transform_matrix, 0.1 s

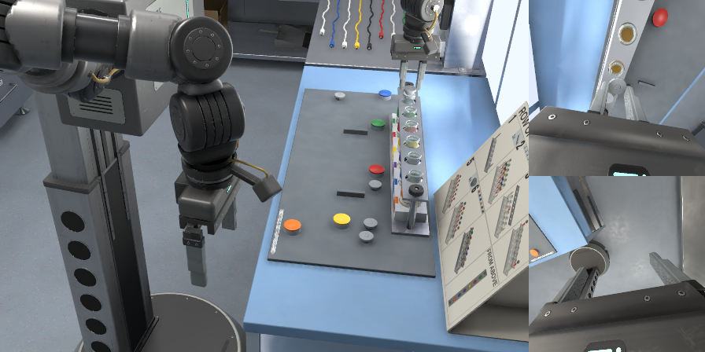R 394 -487 319, 0 0 -100, 0 -100 0, 110. L 589 361 180, 0 0 -100, -98 -22 0, 29. Base. Camera 651 -1112 915, -23 78 -58, 96 28 0
right matrix: 1.000 0.000 0.000 0.394 0.000 -1.000 0.000 -0.487 0.000 0.000 -1.000 0.319; gripper: 0.110
left matrix: 0.216 -0.976 0.004 0.589 -0.976 -0.216 0.000 0.361 0.001 -0.004 -1.000 0.180; gripper: 0.029
base: 0.000 0.000 0.000

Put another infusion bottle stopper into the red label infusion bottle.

left matrix: 0.147 -0.989 0.004 0.597 -0.989 -0.147 0.000 0.352 0.001 -0.004 -1.000 0.165; gripper: 0.020
